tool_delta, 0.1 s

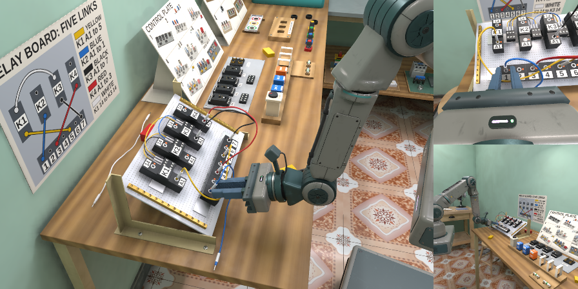R -1 628 600, -93 30 23, 24 0 97, 19. Base. Camera 708, -1 64 77, 100 1 0

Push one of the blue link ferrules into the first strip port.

R500500500500500500503 B500500500
